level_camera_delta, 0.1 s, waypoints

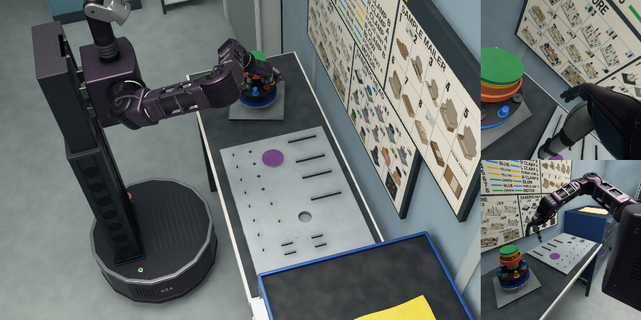R -17 1352 1397, 0 100 1, 96 0 27, 81, tips 13 -10 103, 20 89 104, 5 90 105, -8 34 56, -18 32 50. Base. Camera 1577, -5 78 62, 100 7 0

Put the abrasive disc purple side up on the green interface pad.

R505527464497496499500t500500500i500500500m500501500r500500500l500500500 B500500500
